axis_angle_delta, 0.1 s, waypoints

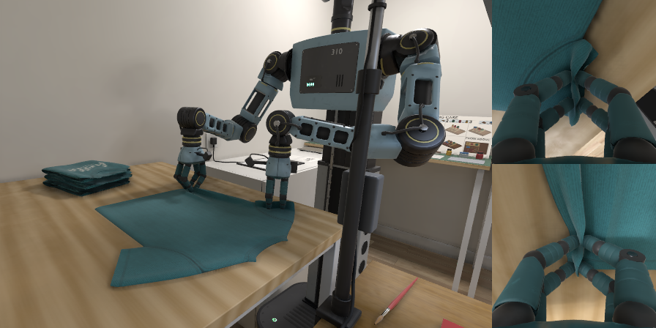R 455 -248 854, 0 0 -100, 100 7 0, 0, tips 19 0 130, 19 16 129, -19 11 128, -19 -5 128. L 363 31 856, 0 -1 -100, -80 -59 0, 0, tips 19 7 131, 19 -9 131, -19 -6 127, -19 11 128. Base. Camera 914 481 1114, -68 -71 -21, -73 69 4

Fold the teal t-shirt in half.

right position: -0.4 -0.1 0.2; rotation: -0.29 0.96 0.01 0.4; gripper: 0.0; thumb: 0.0 2.4 -1.7; index: 0.0 -3.8 -2.4; middle: 0.0 -3.2 -2.2; ring: 0.0 3.1 -2.3
left position: -0.4 0.0 0.5; rotation: 0.38 0.41 -0.83 0.7; thumb: 0.0 -2.8 -1.9; index: 0.0 4.0 -3.2; middle: 0.0 3.0 -2.2; ring: 0.0 -3.2 -2.3
base: 0.0 0.0 0.0
